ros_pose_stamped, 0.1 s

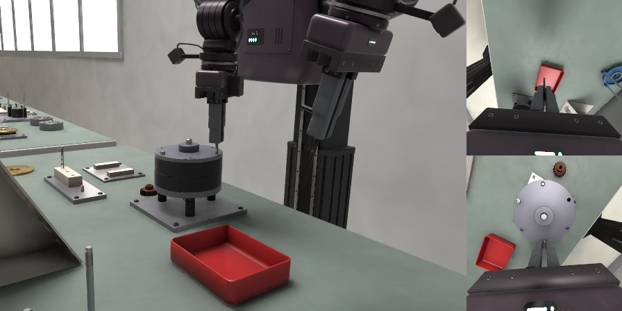R 377 128 157, 0 0 -100, -84 -54 0, 9. L 459 428 222, 4 -26 -97, 99 14 0, 5. Base. Camera 855 725 293, -64 -74 -22, -76 65 4
right_pose: {position: {x: 0.3774, y: 0.1279, z: 0.1565}, orientation: {x: 0.877, y: -0.481, z: -0.001, w: 0.001}}
right_gripper: {position: 0.0088}
left_pose: {position: {x: 0.4594, y: 0.4279, z: 0.2224}, orientation: {x: 0.649, y: 0.750, z: -0.086, w: 0.098}}
left_gripper: {position: 0.0046}
base: {forward: 0.0000, left: 0.0000, turn_left: 0.000}

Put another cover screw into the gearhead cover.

right_pose: {position: {x: 0.3778, y: 0.1279, z: 0.1508}, orientation: {x: 0.877, y: -0.481, z: -0.001, w: 0.000}}
right_gripper: {position: 0.0000}
left_pose: {position: {x: 0.4596, y: 0.4279, z: 0.2224}, orientation: {x: 0.649, y: 0.750, z: -0.086, w: 0.098}}
left_gripper: {position: 0.0000}
